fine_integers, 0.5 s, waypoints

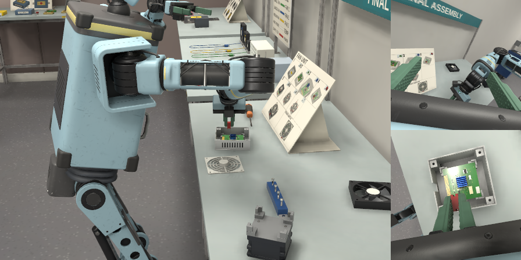R 413 -15 100, 18 42 -89, 92 -39 0, 11. L 386 216 460, 49 -87 -7, -86 -50 14, 110. Base. Camera -220 -1513 756, 29 87 -39, 94 -33 -2
41302,-1475,9982,-23606,-15547,-5625,1074,38602,21596,46031,16717,-8282,14370,11000,0,0,0

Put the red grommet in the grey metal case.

38478,4295,7292,-23841,-15582,-5455,0,38596,21632,46038,16708,-8279,14372,11000,-1,-6,0
